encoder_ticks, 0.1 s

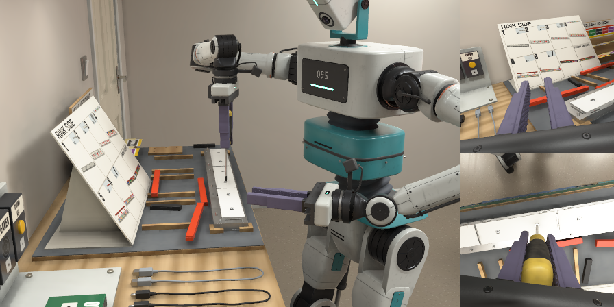R joints 97 38 -80 118 -78 100 -60, 368 -129 155, 0 0 -100, 63 78 0, 29. L joints -1 82 -34 119 -135 -27 16, 466 213 130, 69 -72 0, -72 -69 0, 24. Torso joints 399. Base. Camera 972 1128 531, -42 -86 -28, -90 44 -1
3146,2485,1142,3390,1155,3185,1366,29,2034,2985,1656,3405,515,1740,2236,24,399,0,0,2048

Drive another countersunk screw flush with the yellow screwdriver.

3130,2483,1161,3391,1148,3202,1068,19,2034,2984,1656,3405,514,1740,2235,24,400,0,0,2048
